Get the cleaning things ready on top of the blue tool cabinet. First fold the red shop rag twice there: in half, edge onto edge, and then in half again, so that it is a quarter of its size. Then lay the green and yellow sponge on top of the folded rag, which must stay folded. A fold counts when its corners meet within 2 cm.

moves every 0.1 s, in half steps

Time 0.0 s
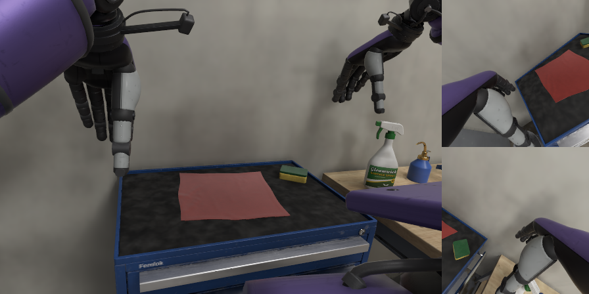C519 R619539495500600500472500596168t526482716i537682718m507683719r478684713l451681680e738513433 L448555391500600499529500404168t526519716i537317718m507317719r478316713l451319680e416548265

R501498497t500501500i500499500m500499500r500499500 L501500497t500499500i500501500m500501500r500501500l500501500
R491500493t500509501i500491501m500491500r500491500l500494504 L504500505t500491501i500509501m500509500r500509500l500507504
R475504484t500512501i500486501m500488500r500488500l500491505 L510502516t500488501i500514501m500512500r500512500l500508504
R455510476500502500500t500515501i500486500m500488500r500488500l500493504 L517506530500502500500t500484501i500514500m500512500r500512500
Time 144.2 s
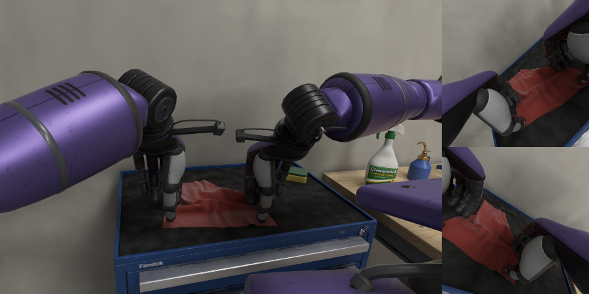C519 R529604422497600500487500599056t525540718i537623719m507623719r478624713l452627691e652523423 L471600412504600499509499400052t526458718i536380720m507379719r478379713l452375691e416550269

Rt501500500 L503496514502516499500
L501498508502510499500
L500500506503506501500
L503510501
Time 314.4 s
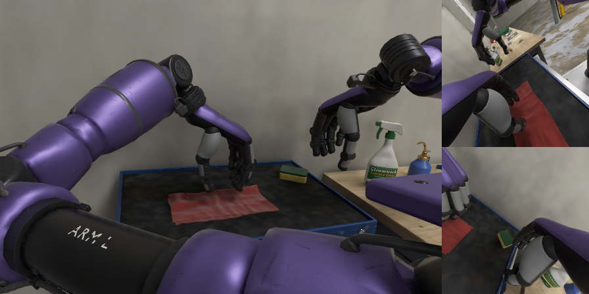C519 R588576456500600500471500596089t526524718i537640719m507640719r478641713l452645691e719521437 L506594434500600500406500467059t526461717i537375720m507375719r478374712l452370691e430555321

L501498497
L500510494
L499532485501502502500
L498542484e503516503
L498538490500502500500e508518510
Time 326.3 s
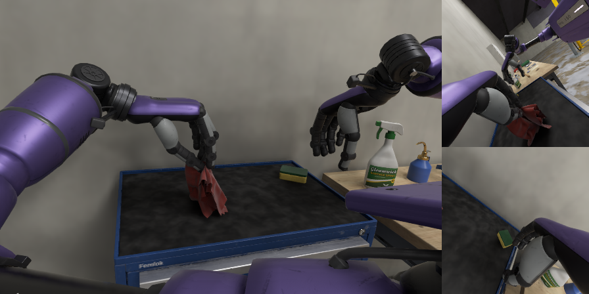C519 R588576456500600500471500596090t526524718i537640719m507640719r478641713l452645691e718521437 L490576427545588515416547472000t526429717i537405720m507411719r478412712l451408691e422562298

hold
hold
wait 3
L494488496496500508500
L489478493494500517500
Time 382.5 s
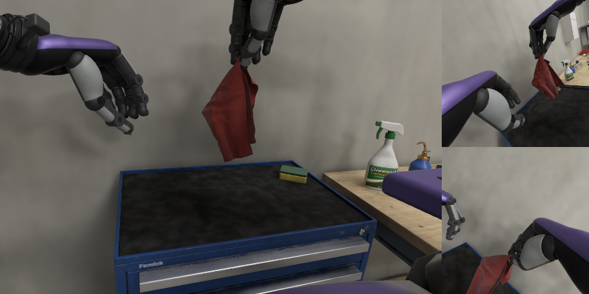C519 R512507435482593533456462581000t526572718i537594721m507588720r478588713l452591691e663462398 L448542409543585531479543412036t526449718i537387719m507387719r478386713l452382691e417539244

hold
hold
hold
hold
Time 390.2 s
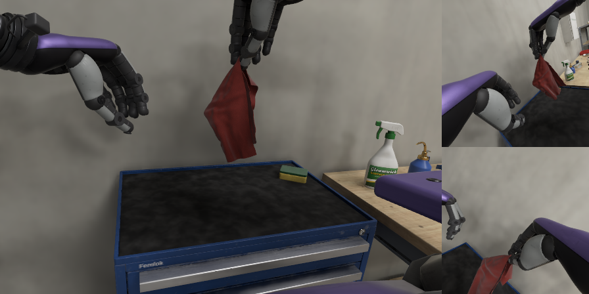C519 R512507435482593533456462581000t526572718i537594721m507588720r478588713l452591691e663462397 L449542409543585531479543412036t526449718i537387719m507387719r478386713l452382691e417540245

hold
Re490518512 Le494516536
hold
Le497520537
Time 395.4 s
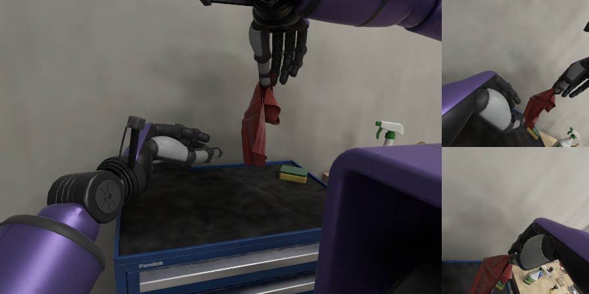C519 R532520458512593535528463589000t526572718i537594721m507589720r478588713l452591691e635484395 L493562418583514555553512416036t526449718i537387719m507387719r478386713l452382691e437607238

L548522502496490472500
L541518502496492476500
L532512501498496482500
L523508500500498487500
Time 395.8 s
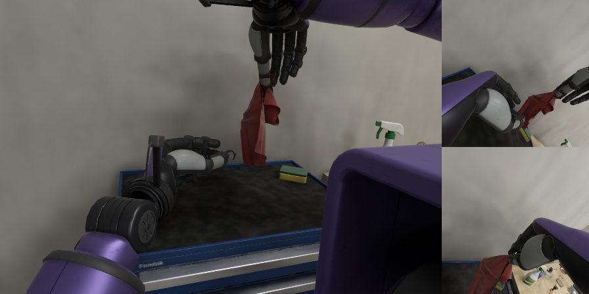C519 R532521458512593536528462588000t526572718i537594721m507589720r478588713l452591691e634484394 L501565419580501560560501420036t526449718i537387719m507387719r478386713l452382691e448622239

L513502500500500494500
L506500498
R503498497
hold
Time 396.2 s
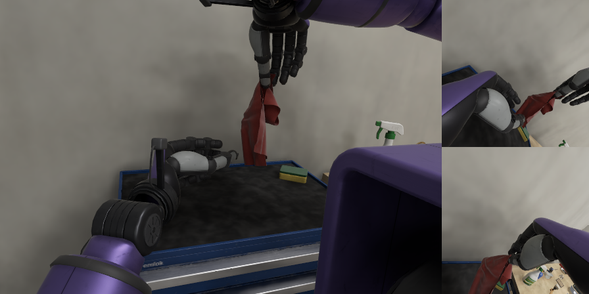C519 R532520458512593536528462588000t526572718i537594721m507589720r478588713l452591691e635484395 L502565419580499560560500420036t526449718i537387719m507387719r478386713l452382691e450625240

hold
R501498497
hold
hold
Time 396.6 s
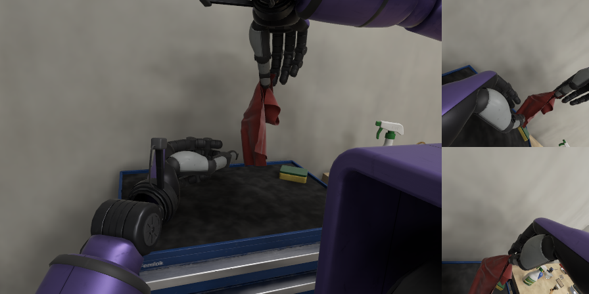C519 R532520458512593536528462588000t526572718i537594721m507589720r478588713l452591691e635484395 L502565419580500560560500420036t526449718i537387719m507387719r478386713l452382691e450625240

hold
hold
hold
hold
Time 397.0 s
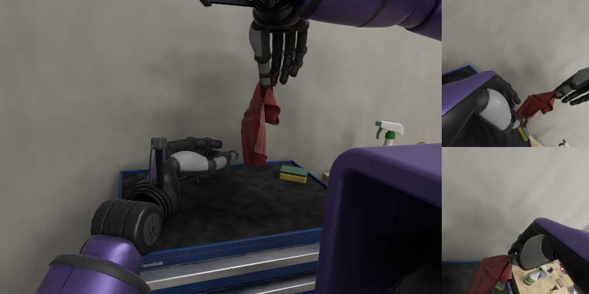C519 R532520458512593536528462588000t526572718i537594721m507589720r478588713l452591691e635484395 L502565419580500560560500420036t526449718i537387719m507387719r478386713l452382691e450625240

hold
hold
hold
hold
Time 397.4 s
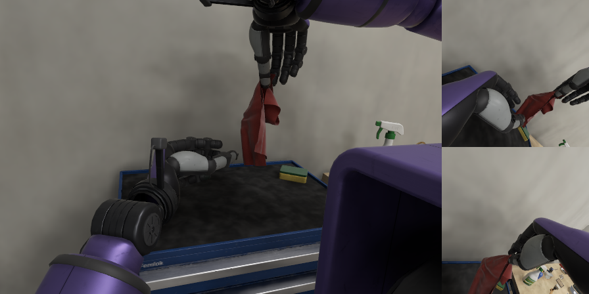C519 R532520458512593536528462588000t526572718i537594721m507589720r478588713l452591691e635484395 L502565419580500560560500420036t526449718i537387719m507387719r478386713l452382691e450625240

hold
hold
hold
hold
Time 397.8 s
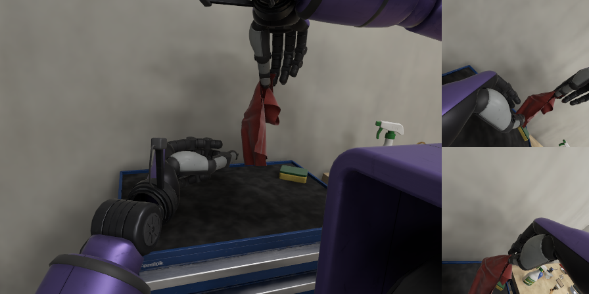C519 R532520458512593536528462588000t526572718i537594721m507589720r478588713l452591691e635484395 L502565419580500560560500420036t526449718i537387719m507387719r478386713l452382691e450625240

hold
hold
hold
hold
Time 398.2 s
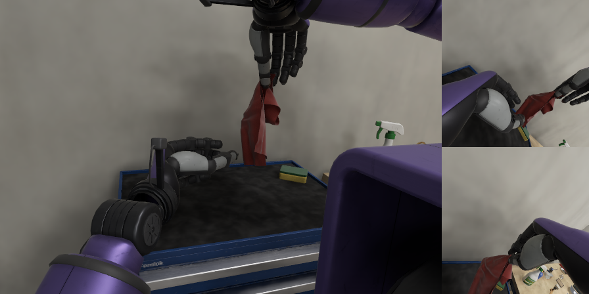C519 R532520458512593536528462588000t526572718i537594721m507589720r478588713l452591691e635484395 L502565419580500560560500420036t526449718i537387719m507387719r478386713l452382691e450625240

hold
hold
hold
hold
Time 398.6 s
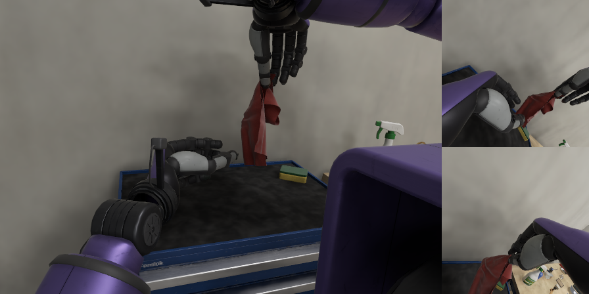C519 R532520458512593536528462588000t526572718i537594721m507589720r478588713l452591691e635484395 L502565419580500560560500420036t526449718i537387719m507387719r478386713l452382691e450625240

hold
hold
hold
hold
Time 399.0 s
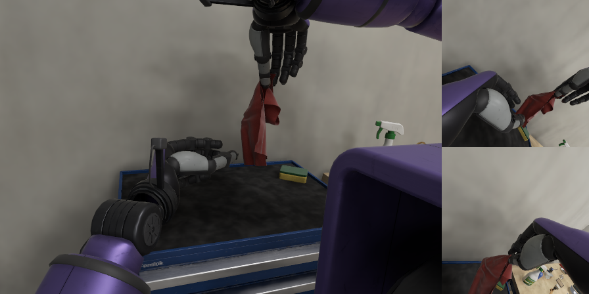C519 R532520458512593536528462588000t526572718i537594721m507589720r478588713l452591691e635484395 L502565419580500560560500420036t526449718i537387719m507387719r478386713l452382691e450625240

hold
hold
hold
hold
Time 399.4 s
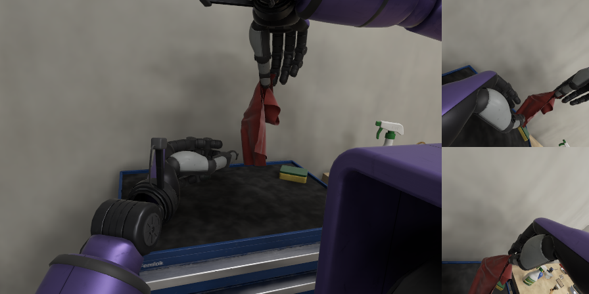C519 R532520458512593536528462588000t526572718i537594721m507589720r478588713l452591691e635484395 L502565419580500560560500420036t526449718i537387719m507387719r478386713l452382691e450625240

hold
hold
hold
L518502504500498500500
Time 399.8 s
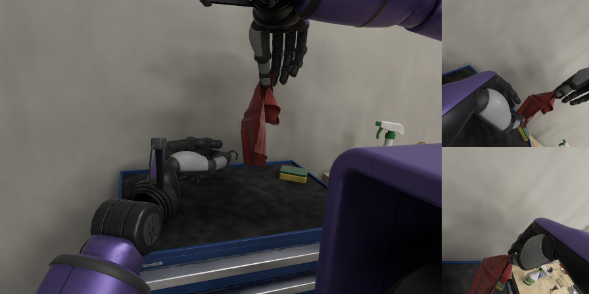C519 R532520458512593536528462588000t526572718i537594721m507589720r478588713l452591691e635484395 L502565419580500560560500420036t526449718i537387719m507387719r478386713l452382691e450625240

L536506512500494500500
L553510523500492500500
L562510529500490500500
L564508536502490499500
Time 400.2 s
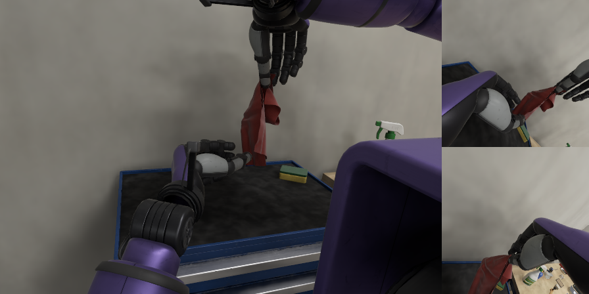C519 R532520458512593536528462588000t526572718i537594721m507589720r478588713l452591691e635484395 L511568424577500564564500423036t526449718i537387719m507387719r478386713l452382691e462639251

L563506539502490499500
L561504544500490500500
L555502546500490500500
L545500543500494500500
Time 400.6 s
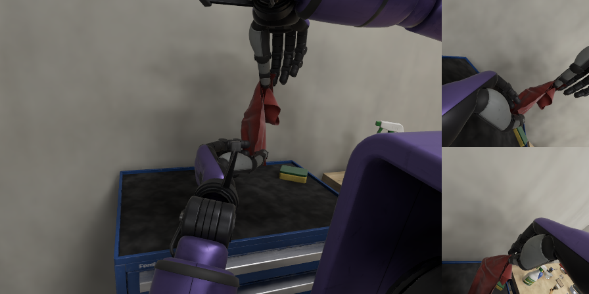C519 R532520458512593536528462588000t526572718i537594721m507589720r478588713l452591691e635484395 L525569436571500571571500429036t526449718i537387719m507387719r478386713l452382691e483653268

L533500537500496500500
L520500527500496500500
L512500517
L509500507
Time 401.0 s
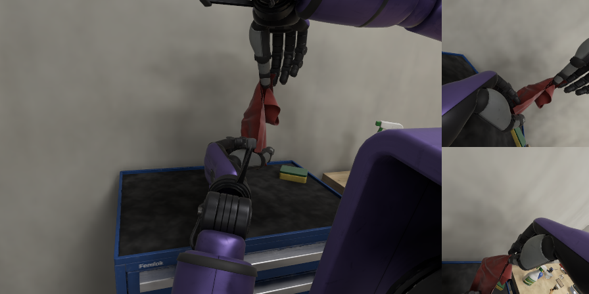C519 R532520458512593536528462588000t526572718i537594721m507589720r478588713l452591691e635484395 L529569441569500572572500431036t526449718i537387719m507387719r478386713l452382691e492657278

hold
L499498496
hold
hold
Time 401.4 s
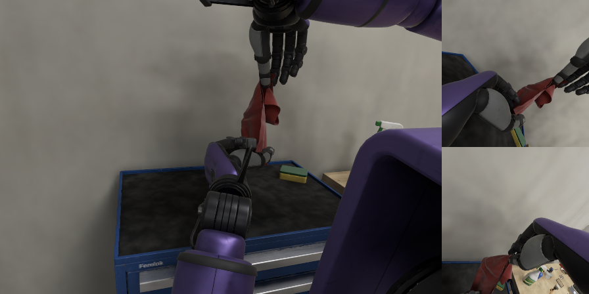C519 R532520458512593536528462588000t526572718i537594721m507589720r478588713l452591691e635484395 L529569441569500572572500431036t526449718i537387719m507387719r478386713l452382691e492657278

hold
hold
hold
hold
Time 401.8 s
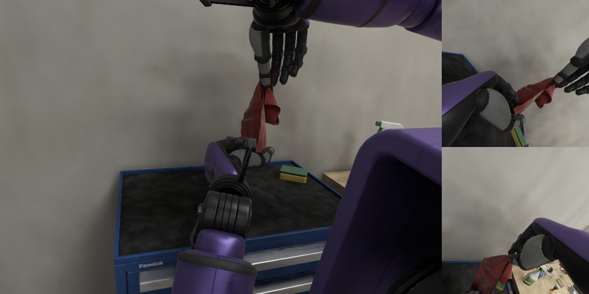C519 R532520458512593536528462588000t526572718i537594721m507589720r478588713l452591691e635484395 L529569441569500572572500431036t526449718i537387719m507387719r478386713l452382691e492657278

hold
Lt500494500i500505500m500505500r500506500l500505500
hold
Lt500494500i500505500m500505500r500506500l500505500
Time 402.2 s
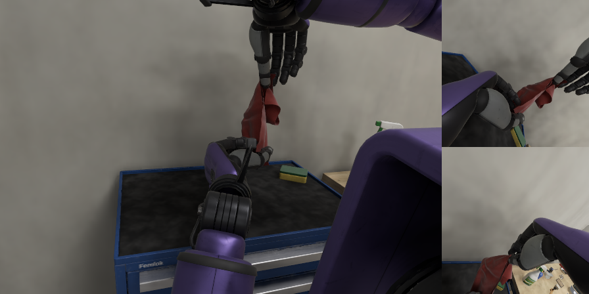C519 R532520458512593536528462588000t526572718i537594721m507589720r478588713l452591691e635484395 L529569441569500572572500431026t526444718i537391719m507391719r478391713l452387691e492657278

Lt500495500i500505500m500505500r500506500l500505500
Lt500495500i500505500m500505500r500506500l500505500
Lt500495500i500506500m500505500r500506500l500505500
Lt500495500i500506500m500505500r500506500l500505500
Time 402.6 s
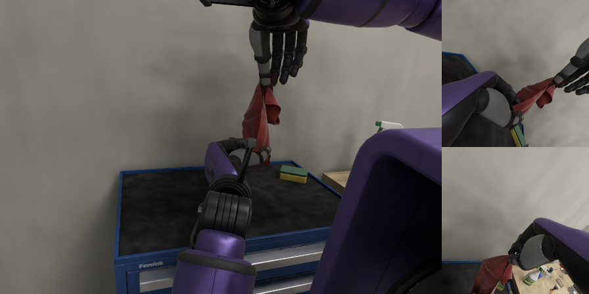C519 R532520458512593536528462588000t526572718i537594721m507589720r478588713l452591691e635484395 L529569441569500572572500431014t527438718i537398720m507397719r478398713l451393691e492657278

Lt500495500i500506500m500505500r500506500l500505500
Lt500495500i500506500m500505500r500506500l500505500
Lt500495500i500506500m500505500r500506499l501505500
Lt500495500i500506500m500505500r500506499l501505500
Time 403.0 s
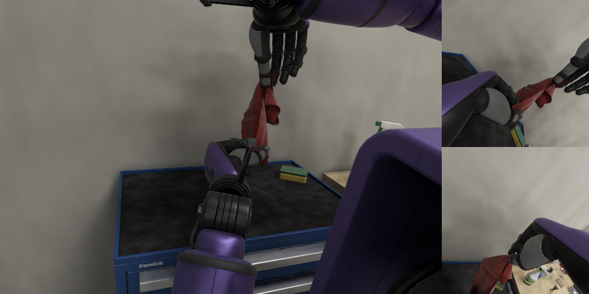C519 R532520458512593536528462588000t526572718i537594721m507589720r478588713l452591691e635484395 L529569441569500572572500431003t527433718i537404720m507403719r478405713l452399691e492657278

Lt500495500i500506500m500505500r500506500l500505500
Lt500495500i500507500m500505500l500505500
Lt500494499m500505500r500503500l500505500
Lt500493499m500505500l500505500
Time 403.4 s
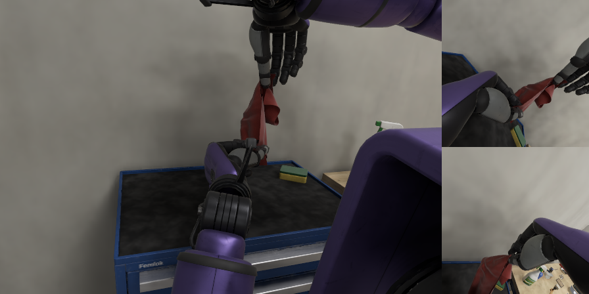C519 R532520458512593536528462588000t526572718i537594721m507589720r478588713l452591691e635484395 L529569441569500572572500431000t526431719i537408721m507410719r478411713l452406691e492657278

Lt500490497i499508497m500501499
Lt501480493i498513495m500503498
Lt503471490i498518494m501505497
Lt503471489i498519493m501506497
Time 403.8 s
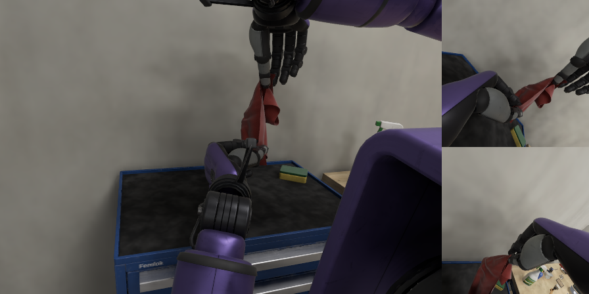C519 R532520458512593536528462588000t526572718i537594721m507589720r478588713l452591691e635484395 L529569441569500572572500431000t526428718i537408721m507411719r478412713l452408691e492657278

hold
hold
Lt503472490
hold
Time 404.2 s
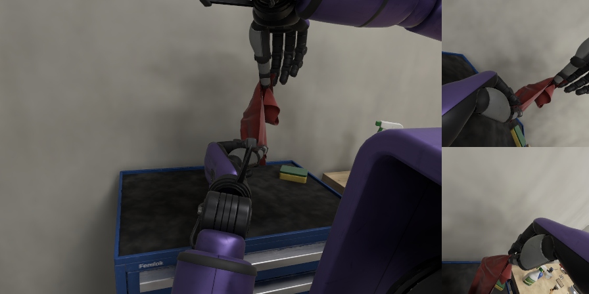C519 R532520458512593536528462588000t526572718i537594721m507589720r478588713l452591691e635484395 L529569441569500572572500431000t526428718i538407721m507411719r478412713l452408691e492657278

hold
hold
hold
hold
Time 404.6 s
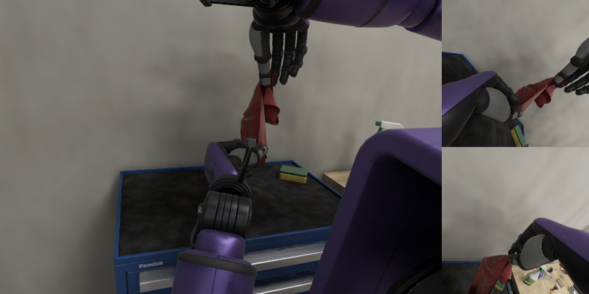C519 R532520458512593536528462588000t526572718i537594721m507589720r478588713l452591691e635484395 L529569441569500572572500431000t526428718i538407721m507411719r478412713l452408691e492657278

hold
hold
hold
hold
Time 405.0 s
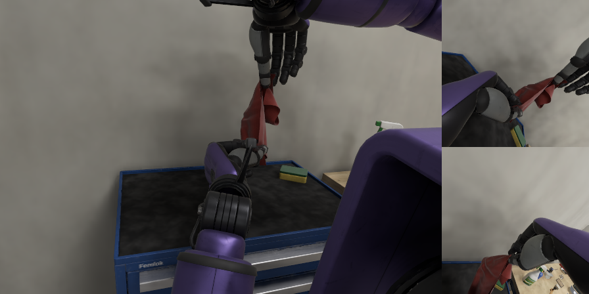C519 R532520458512593536528462588000t526572718i537594721m507589720r478588713l452591691e635484395 L529569441569500572572500431000t526428718i538407721m507411719r478412713l452408691e492657278

hold
hold
hold
hold
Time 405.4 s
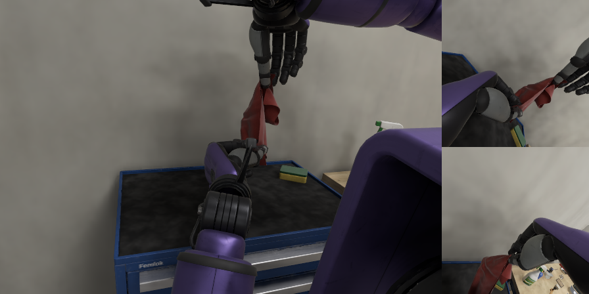C519 R532520458512593536528462588000t526572718i537594721m507589720r478588713l452591691e635484395 L529569441569500572572500431000t526428718i538407721m507411719r478412713l452408691e492657278

hold
hold
hold
hold
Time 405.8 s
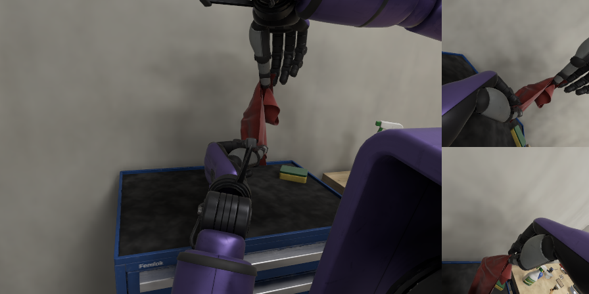C519 R532520458512593536528462588000t526572718i537594721m507589720r478588713l452591691e635484395 L529569441569500572572500431000t526428718i538407721m507411719r478412713l452408691e492657278

hold
hold
L502500495
L502502493
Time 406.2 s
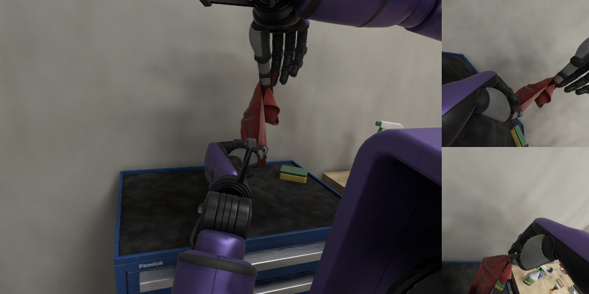C519 R532520458512593536528462588000t526572718i537594721m507589720r478588713l452591691e635484395 L529570441569500572572500431000t526428718i538407721m507411719r478412713l452408691e492657278

hold
L501500497
hold
hold
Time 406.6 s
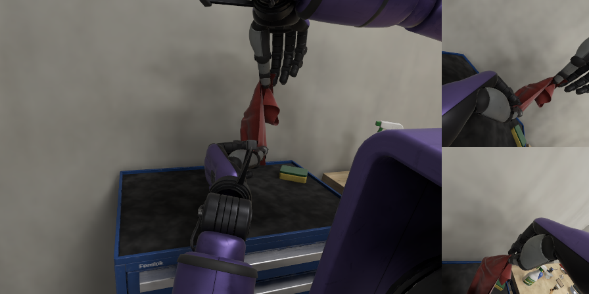C519 R532520458512593536528462588000t526572718i537594721m507589720r478588713l452591691e635484395 L529570441569500572572500431000t526428718i538407721m507411719r478412713l452408691e492657277

hold
hold
hold
hold
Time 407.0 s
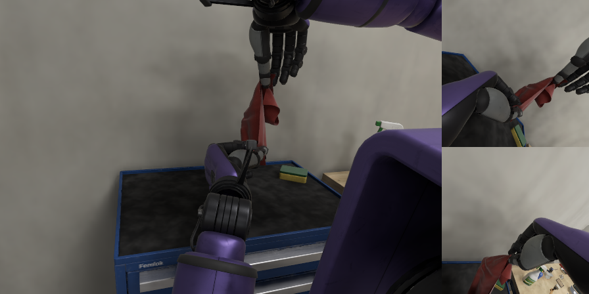C519 R532520458512593536528462588000t526572718i537594721m507589720r478588713l452591691e635484395 L529570441569500572572500431000t526428718i538407721m507411719r478412713l452408691e492657277

hold
hold
hold
hold
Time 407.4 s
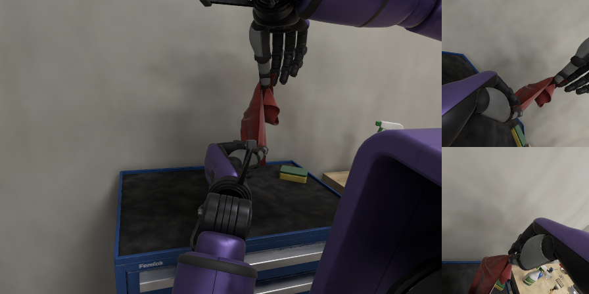C519 R532520458512593536528462588000t526572718i537594721m507589720r478588713l452591691e635484395 L529570441569500572572500431000t526428718i538407721m507411719r478412713l452408691e492657277

hold
hold
hold
hold
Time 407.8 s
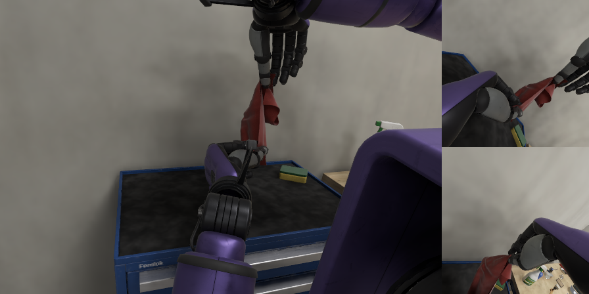C519 R532520458512593536528462588000t526572718i537594721m507589720r478588713l452591691e635484395 L529570441569500572572500431000t526428718i538407721m507411719r478412713l452408691e492657277

hold
hold
hold
hold
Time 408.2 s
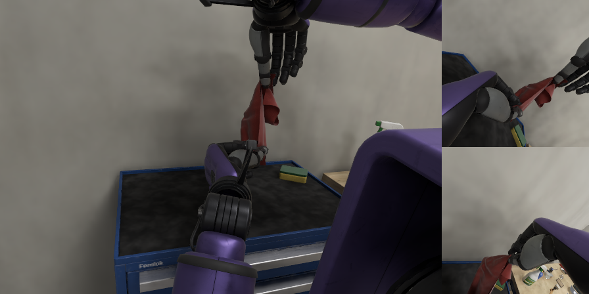C519 R532520458512593536528462588000t526572718i537594721m507589720r478588713l452591691e635484395 L529570441569500572572500431000t526428718i538407721m507411719r478412713l452408691e492657277

hold
hold
hold
hold
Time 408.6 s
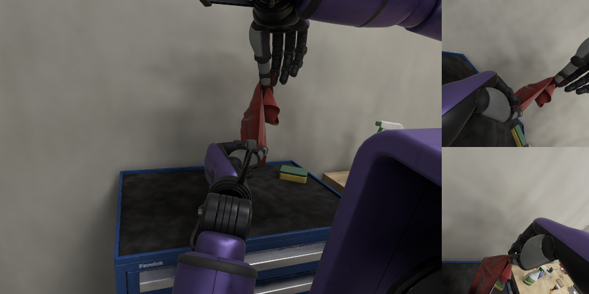C519 R532520458512593536528462588000t526572718i537594721m507589720r478588713l452591691e635484395 L529570441569500572572500431000t526428718i538407721m507411719r478412713l452408691e492657277

hold
hold
hold
hold
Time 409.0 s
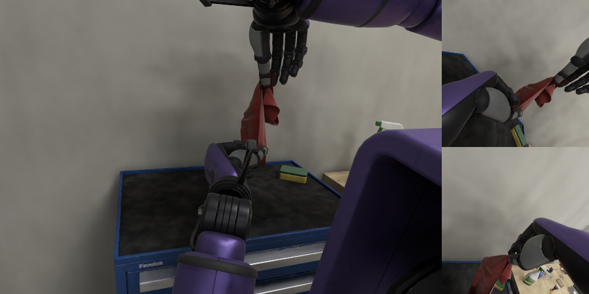C519 R532520458512593536528462588000t526572718i537594721m507589720r478588713l452591691e635484395 L529570441569500572572500431000t526428718i538407721m507411719r478412713l452408691e492657277

hold
hold
hold
hold
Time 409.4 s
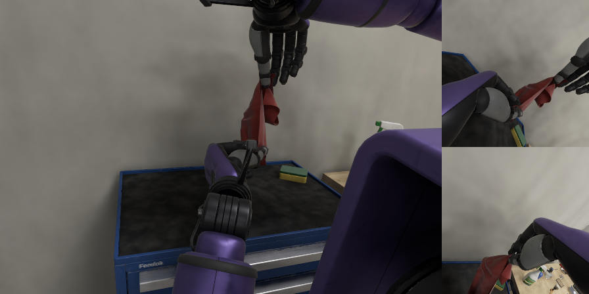C519 R532520458512593536528462588000t526572718i537594721m507589720r478588713l452591691e635484395 L529570441569500572572500431000t526428718i538407721m507411719r478412713l452408691e492657277

hold
hold
hold
hold
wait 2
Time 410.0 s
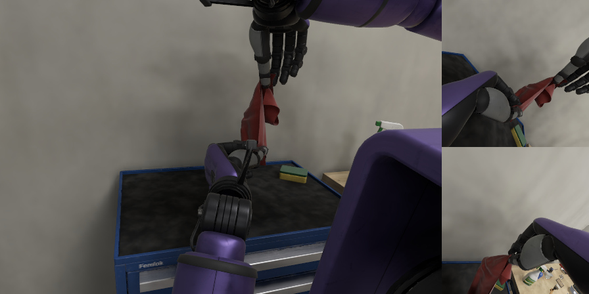C519 R532520458512593536528462588000t526572718i537594721m507589720r478588713l452591691e635484395 L529570441569500572572500431000t526428718i538407721m507411719r478412713l452408691e492657277

hold
hold
R504490501500492500500 L502500495
R509482501500486500500e528492519 L504502494
R514478503501484502500e537482520 L508502493
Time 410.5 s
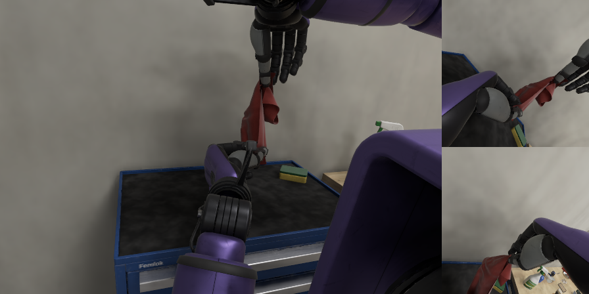C519 R533519459510592537523462590000t526572718i537594721m507589720r478588713l452591691e638482396 L529570441569500572572500431000t526428718i538407721m507411719r478412713l452408691e492657276

R511478502499484503500e539484520 L508502493
R510478503498484501500 L504504492500498500500
R510476505498484501500 L504504494
R512476504499484503500 L506504494
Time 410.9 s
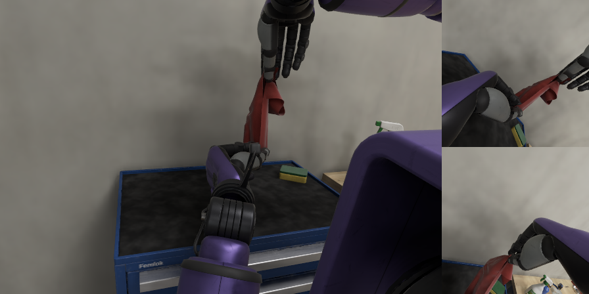C519 R534516460506592538512462592000t526572718i537594721m507589720r478588713l452591691e648476400 L530571439568500573573500432000t526427718i538407721m507411719r478412713l452408691e494658275

R512476504499486503500 L506506494
R507484502498492501500
hold
R499500498498500501500
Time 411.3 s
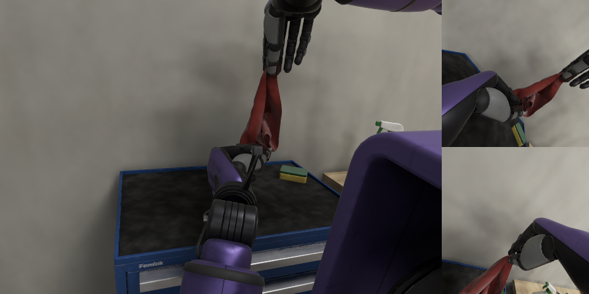C519 R535512461502593538505462592000t526572718i537594721m507589720r478588713l452591691e653475402 L531572439568500573573500432000t526427718i538407721m507411719r478412713l452408691e495658274

L501498497
hold
hold
hold
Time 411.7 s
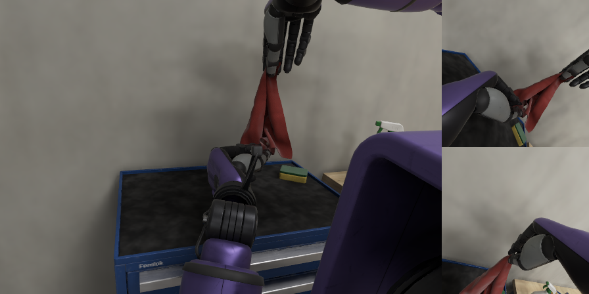C519 R535513461502593537506463593000t526572718i537594721m507589720r478588713l452591691e653475403 L531572439568500573573500432000t526427718i538407721m507411719r478412713l452408691e495658274

hold
hold
hold
hold
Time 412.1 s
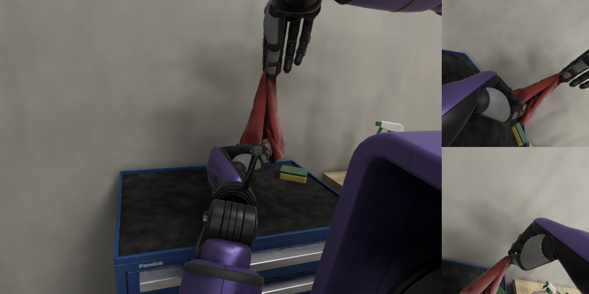C519 R535513461502593537506463593000t526572718i537594721m507589720r478588713l452591691e653475403 L531572439568500573573500432000t526427718i538407721m507411719r478412713l452408691e495658274

hold
hold
hold
hold
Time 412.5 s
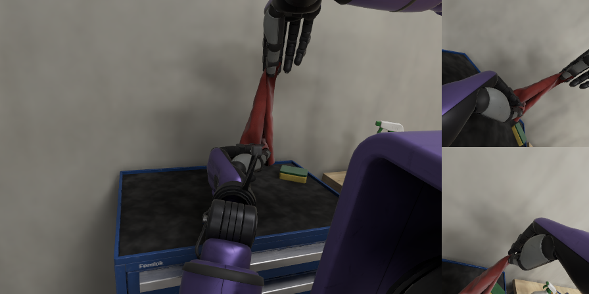C519 R535513461502593537506463593000t526573718i537594721m507589720r478588713l452591691e653475403 L531572439568500573573500432000t526427718i538407721m507411719r478412713l452408691e495658274

hold
hold
hold
hold
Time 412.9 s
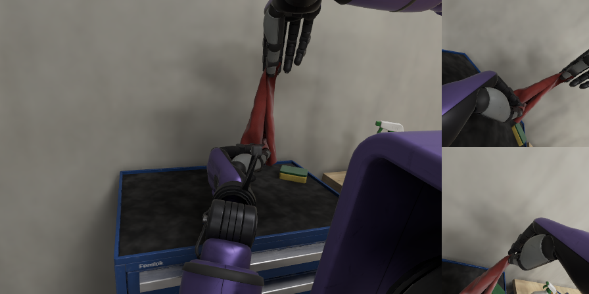C519 R535513461502593537506463593000t526573718i537594721m507589720r478588713l452591691e653475403 L531572439568500573573500432000t526427718i538407721m507411719r478412713l452408691e495658274

hold
hold
hold
hold
